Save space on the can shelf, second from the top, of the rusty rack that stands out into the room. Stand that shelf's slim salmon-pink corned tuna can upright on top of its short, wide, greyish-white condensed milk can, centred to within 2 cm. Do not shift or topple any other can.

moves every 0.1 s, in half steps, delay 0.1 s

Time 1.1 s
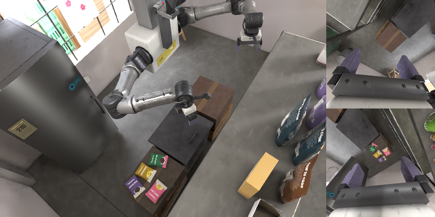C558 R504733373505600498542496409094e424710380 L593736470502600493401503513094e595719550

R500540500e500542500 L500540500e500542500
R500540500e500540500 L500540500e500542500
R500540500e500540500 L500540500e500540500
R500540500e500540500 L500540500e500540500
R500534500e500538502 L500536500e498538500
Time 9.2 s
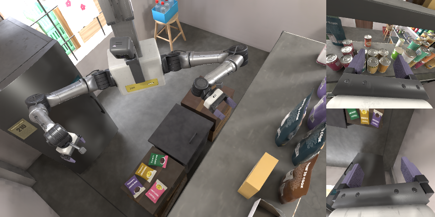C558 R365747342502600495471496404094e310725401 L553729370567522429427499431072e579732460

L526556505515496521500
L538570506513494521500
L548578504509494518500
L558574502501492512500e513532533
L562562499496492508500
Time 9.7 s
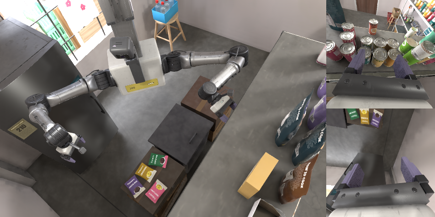C558 R365747342503600495471496404094e310725401 L561745371565538435431494428072e581738464

L562542491494494504500
L563526485494494502500
L561510479494494500500
L563502475496496502500
L563500471498496502500
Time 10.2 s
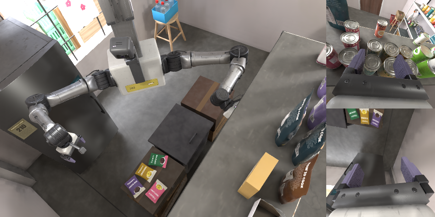C558 R365747342502600495471496404094e310725401 L578753368568537437436489424072e583744470

L561500469500496504500
L561500467500496502500
L562502465502496502500e495488480
L560504460506496500500
L556502456508498500500
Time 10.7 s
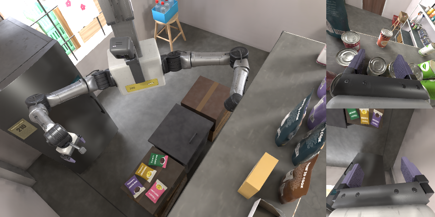C558 R365747342502600495471496404094e310725401 L596753358570539440439489422072e582742465

L554504450510500500500
L548500446512502499500
L540500444512502499500
L534500443514502503500
L528502445514502507500
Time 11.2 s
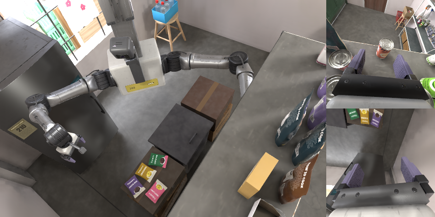C558 R365747342502600495471496404094e310725401 L609754344569546444439497421072e578740452

L522502449514502509500
L516502461514502509500
L509502470510502508500
L505502484
L500500494502500502500
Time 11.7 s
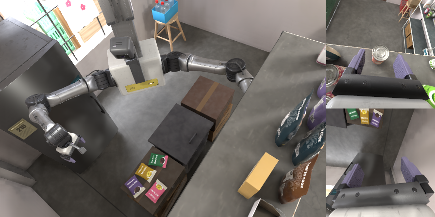C558 R365747342502600495471496404094e310725401 L613755335565555448438500422072e573738441

L498500500
hold
L500502500
L500512500504500504500
L500524498508500508500e494498492
L502532494508500510500
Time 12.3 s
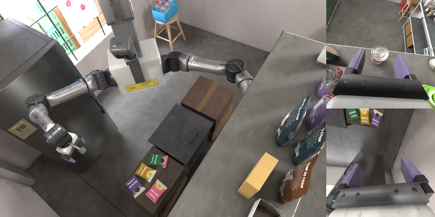C558 R365747342502600495471496404094e310725401 L613756335564557449438500422072e572738439

L508534490508500508500
L515534487506500506500
L519530485
L521526483
L521524483
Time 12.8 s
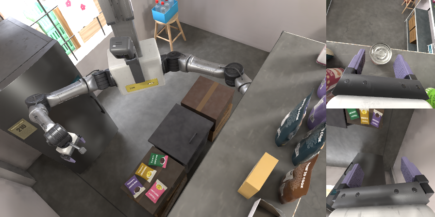C558 R365747342502600495471496404094e310725401 L615764332560564452438500422072e569740434

L517518487
L512514491
hold
hold
hold
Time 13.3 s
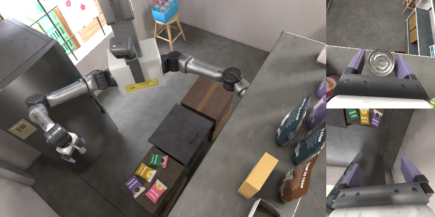C558 R365747342502600495471496404094e310725401 L619768329560564452438500422072e567743429

L500500500500500500460
L500500500500500500460
L500500500500500500460
hold
L500500500500500500460
L500500500500500500460
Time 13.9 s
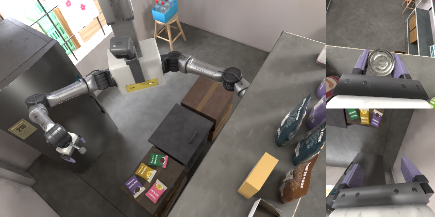C558 R365747342502600495471496404094e310725401 L619768329560564452438500422053e567743429

L500500500500500500490
L500500500500500500490
L500500500500500500490
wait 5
L494490504
L488478507500502498500
L481462515500504494500
L477454523502506490500
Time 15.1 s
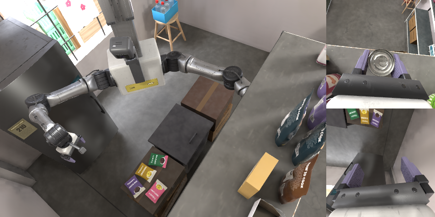C558 R365747342502600495471496404094e310725401 L618766331560563451437501422053e568742431

L475456529507512486500
L477468531511518480500
L483480527515522479500
L491488522517524477500
L495492518517524477500
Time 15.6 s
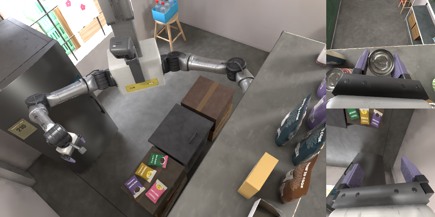C558 R365747342503600496471496404094e310725401 L612757338563558448427520435053e574738443

L495492516517524475500
L495492514517522475500e509494524
L493492514517522475500e507490522
L491490514515522475500
L489488514515522473500
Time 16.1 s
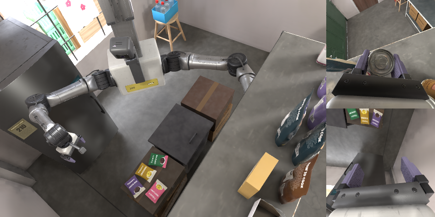C558 R365747342502600496471496404094e310725401 L610755342564551443423546456053e577737450

L481484513515520473500
L477482515515520473500
L471482515515520471500
L467482517515518471500
L461478520515518471500
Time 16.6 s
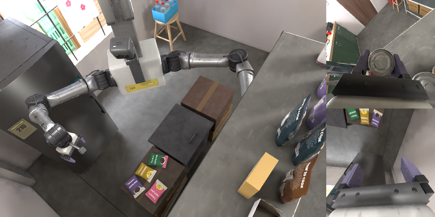C558 R365747342503600495471496404094e310725401 L604751346565543438432570477053e579736456

L455474524515518471500
L445472530515516473500
L435470533513516475500e505488528
L430478535511512480500
L426486535506508488500
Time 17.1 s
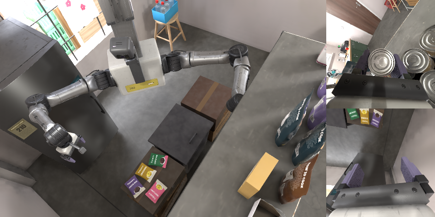C558 R365747342503600495471496404094e310725401 L590744353565536433448585494053e580735462

L422492535504504496500
L420490535500502502500
L419480533498498510500
L415468532495496516500e490470492
L413454530493492522500e485458483
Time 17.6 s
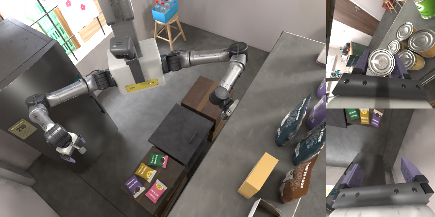C558 R365747342502600496471496404094e310725401 L567740363563538432446584496053e580731464

L413444528491490526500e481456477
L417436525489488528500e475452471
L423430521489486528500
L433426511491484528500
L446422502491484528500
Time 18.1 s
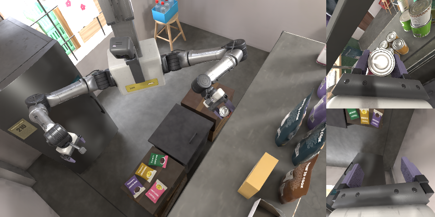C558 R365747342502600496471496404094e310725401 L547724369561546436429568482053e573719457

L458410492489484530500
L467404485489482532500e459444470
L473400477489482530500e453442470
L477400473487480529500
L485406467487480527500
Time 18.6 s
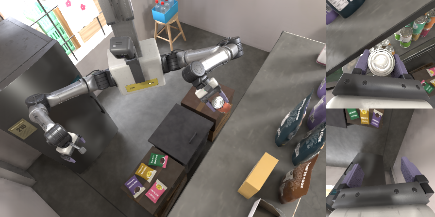C558 R365747342502600496471496404094e310725401 L538699365557556440418544464053e562705449

L494414462487480525500
L506428452487480523500
L518442445485482523500
L531458431485480521500
L539472422485480521500
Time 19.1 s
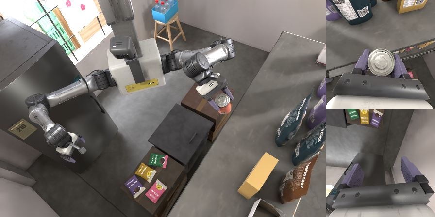C558 R365747342502600495471496404094e310725401 L541682352554562443419520446053e550698438

L543488422485482519500
L541502430485484515500
L534516441490486512500
L528522453492488510500
L521522467494492506500
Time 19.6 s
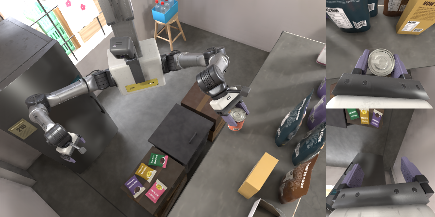C558 R365747342502600495471496404094e310725401 L550682336552564444425504434053e541699428

L513516479496496504500
L506510488498498502500
hold
hold
hold
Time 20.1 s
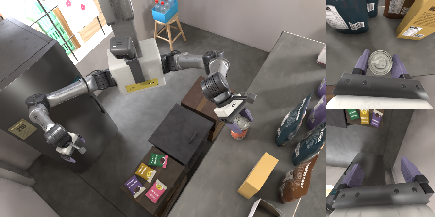C558 R365747342502600495471496404094e310725401 L552685332552564444427500432053e540701424

L500508500
L500514500
L500516500
L500514500
hold
hold
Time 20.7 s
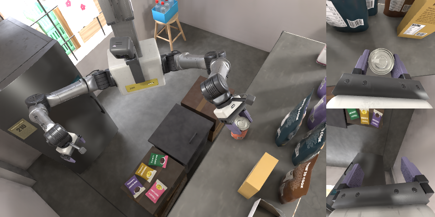C558 R365747342502600495471496404094e310725401 L552688332552564444427500432053e542702425

hold
L500502500500500500515
hold
hold
hold
hold
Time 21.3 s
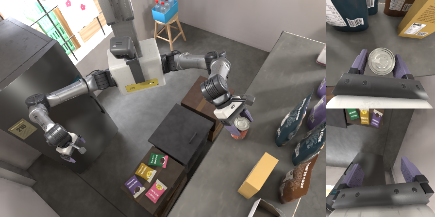C558 R365747342502600495471496404094e310725401 L552688332552564444427500432067e543703425

hold
L502498498494498496500
L502496498487494485500
L502494500479490479500
L502494500475488475500e519498519
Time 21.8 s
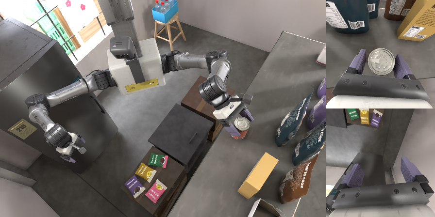C558 R365747342503600495471496404094e310725401 L552688332558557442429500430068e544703426

L502494500475488475500
L502492502477488475500
L500494502477488473500
L500494500477488473500
L500494500479488473500
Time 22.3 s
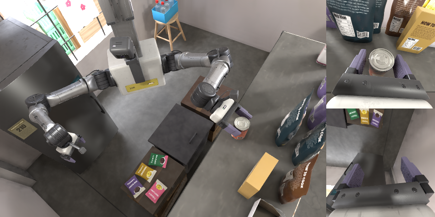C558 R365747342503600495471496404094e310725401 L553686332576525440438500422068e548704430

L500492502479488473500
L500492502481490473500
L502494502483490475500
L500496502487492481500
hold
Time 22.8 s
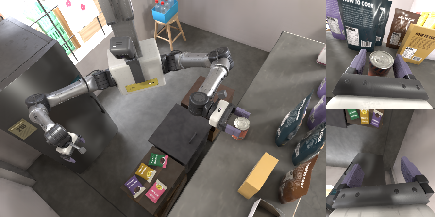C558 R365747342502600496471496404094e310725401 L553684332584498445445499416068e548704429

hold
hold
L500500500500500498460
L500500500500500498460
L500500500500500500460
L502500500500500502460
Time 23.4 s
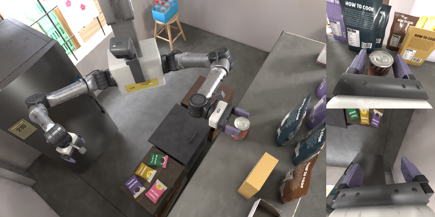C558 R365747342502600495471496404094e310725401 L553684332584496446446500416057e548704429

L500500500500500500460
L500500500500500500490
L496494502500500500490
L490484508500500500490
L477470515500500500500
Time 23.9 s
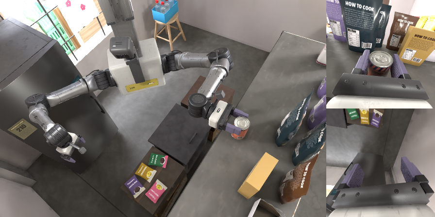C558 R365747342502600496471496404094e310725401 L552683333584496446446500416053e548704429

L463462522502500502500
L449466530
L434478535502500502500e480472509
L428496535e480474507
L431514531502500502500e478472509
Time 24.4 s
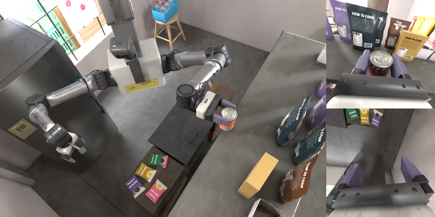C558 R365747342502600496471496404094e310725401 L538677341584498445445500416053e544698431

L443534522e480478507
L455548512e480480505
L468564503498498498500e486490497
L474582495e495508484
L480598489498500496500e503526472
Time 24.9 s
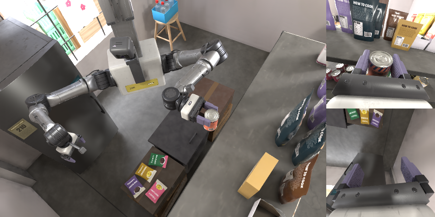C558 R365747342503600495471496404094e310725401 L526691343584498446446500416053e540695431

L485604485498500496500e495522472
L493600482496500496500e487516473
L499592476496500496500e489522470
L509576470498500496500e497530468
L519560465498500496500e501532472
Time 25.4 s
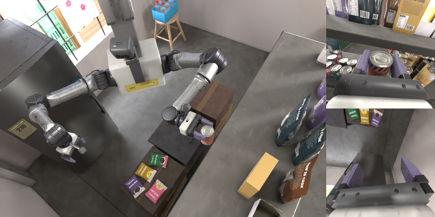C558 R365747342502600496471496404094e310725401 L525714339584493446446500416053e539699425

L530540459e501528478
L538522454498500498500
L544506450
L548500444500500502500
L548500448502502504500
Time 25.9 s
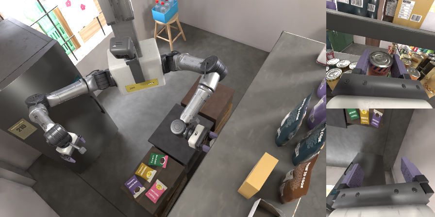C558 R365747342502600495471496404094e310725401 L535722326584492447446500416053e539708418

L544506456504502504500
L535508467504500504500
L523510475504500504500
L513504485
L506502494
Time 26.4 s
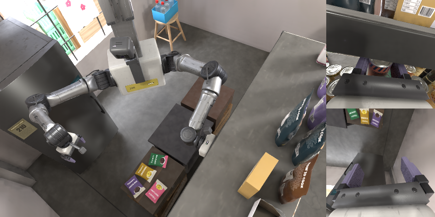C558 R365747342502600495471496404094e310725401 L543724318584496446446500416053e539712416

hold
hold
hold
L500506498
L500512500
L498514500
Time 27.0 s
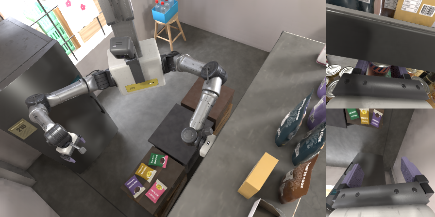C558 R365747342502600495471496404094e310725401 L544725317584496446446500416053e539713415

L498508502
L500504500
hold
hold
hold
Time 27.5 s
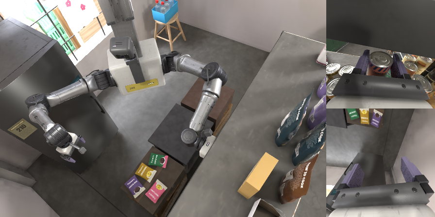C558 R365747342502600495471496404094e310725401 L543727318584496446446500416053e539713415

L500500500500500502519
hold
L500500500500500500500
hold
hold
hold
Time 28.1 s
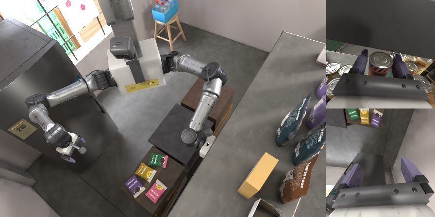C558 R365747342502600495471496404094e310725401 L543727318584497446446500416065e540713415

L498500500
L488500507
L475500515500500500506e494486504
L459500526
L446500536500500500511
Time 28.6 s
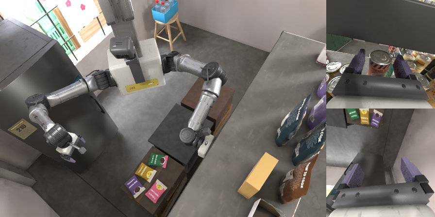C558 R365747342503600495471496404094e310725401 L541727319584496446446500416072e539712415

L434502543502500504500
L430500545506500508516
L434502543507500512500
L442504538509500512506
L453504530507498512500
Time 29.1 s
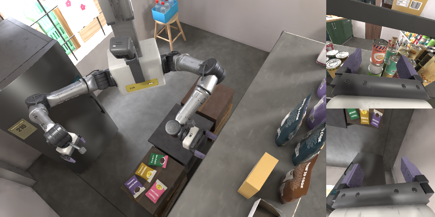C558 R365747342502600496471496404094e310725401 L523727331584504445445500416092e536707417

L465502523506498510500
L482502511504500506500e490490502
L494500504e494492504
Le498498500
hold
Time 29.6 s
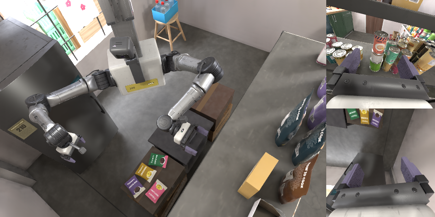C558 R365747342502600496471496404094e310725401 L517728335583510446446500416094e534706417

hold
hold
hold
hold
hold
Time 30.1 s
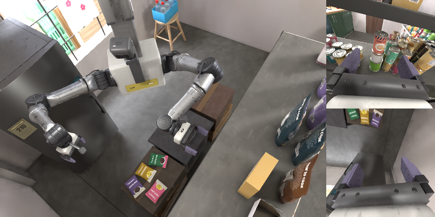C558 R365747342502600495471496404094e310725401 L517728334583510446446500416094e534706417

hold
hold
hold
hold
hold
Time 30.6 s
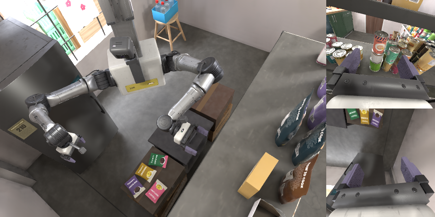C558 R365747342502600495471496404094e310725401 L517728334583510446446500416094e534706417

done
